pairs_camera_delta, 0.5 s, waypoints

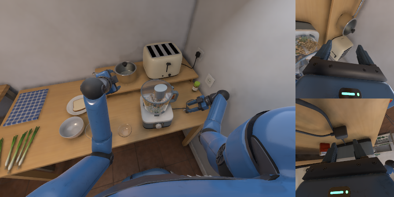R 313 67 868, -70 38 61, -10 79 -60, 50. L -178 -98 612, 4 -29 96, -38 -89 -25, 78. Base. Camera 795, 0 -61 -79

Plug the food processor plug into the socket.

R: position x=+6 y=+16 z=+29 rotation rx=-0.1 ry=-1.8 rz=-1.8 | L: position x=+0 y=+0 z=+0 | base forward=+0 left=+0 turn_left=+0.0
